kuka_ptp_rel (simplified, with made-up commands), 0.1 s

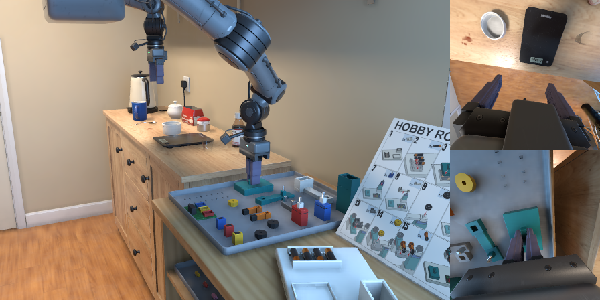R joints 48 29 -84 77 -64 -31 127, 428 -161 38, 1 1 -100, -3 100 1, 11. L joints 5 92 -21 119 -75 -6 118, 319 473 283, 0 0 -100, 0 -100 0, 94. Torso joints 738. Base. Camera -132 -1178 441, 40 88 -26, 91 -42 0

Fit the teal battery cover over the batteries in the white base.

R: PTP_REL {A1 0.46, A2 0.91, A3 0.70, A4 2.04, A5 -1.74, A6 -0.22, A7 1.42}
R: GRIP(0.4)
L: PTP_REL {A1 0.02, A2 -0.06, A3 0.04, A4 -0.01, A5 -0.07, A6 -0.02, A7 0.00}
